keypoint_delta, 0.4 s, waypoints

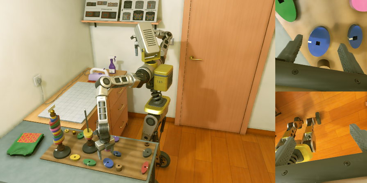R 6 638 1975, 0 100 0, 41 0 91, 110. L -214 980 1002, -3 100 4, 80 0 59, 73. Base. Camera 1894, -1 47 88, 100 2 0

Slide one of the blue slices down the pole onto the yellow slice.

R500500500 L504508497503500494506500489 B500500500
